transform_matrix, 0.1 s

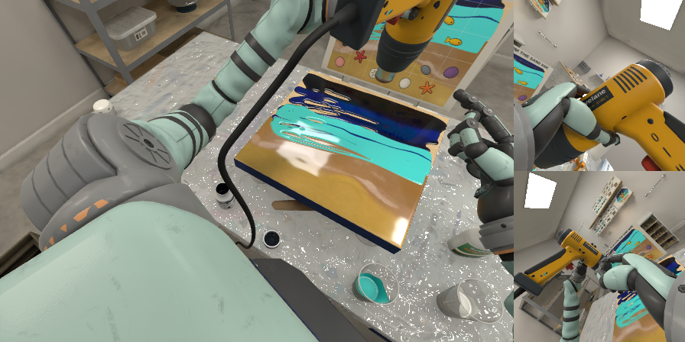R 350 68 447, -12 98 14, 99 12 -1, 0, tips 27 65 79, 24 92 102, 5 34 54. L 495 183 500, -18 -97 14, -98 17 -9, 64, tips 11 -1 105, 15 -79 106, 2 -75 107. Base. Head 48 55. Camera 71 55 670, 33 43 -84, 74 -67 -4
right matrix: 0.032 0.992 -0.122 0.350 -0.138 0.125 0.983 0.068 0.990 -0.014 0.141 0.447; gripper: 0.000; thumb: 0.027 0.065 0.079; index: 0.024 0.092 0.102; middle: 0.005 0.034 0.054
left matrix: -0.065 -0.982 -0.177 0.495 0.153 0.165 -0.974 0.183 0.986 -0.091 0.140 0.500; gripper: 0.064; thumb: 0.011 -0.001 0.105; index: 0.015 -0.079 0.106; middle: 0.002 -0.075 0.107
base: 0.000 0.000 0.000
head: 0.838 0.960

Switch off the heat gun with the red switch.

right matrix: 0.034 0.991 -0.127 0.352 -0.146 0.131 0.981 0.095 0.989 -0.014 0.149 0.461; thumb: 0.027 0.066 0.079
left matrix: -0.059 -0.981 -0.186 0.503 0.144 0.176 -0.974 0.166 0.988 -0.084 0.131 0.504; gripper: 0.049; thumb: 0.025 -0.036 0.102; index: 0.015 -0.062 0.108; middle: 0.003 -0.056 0.103
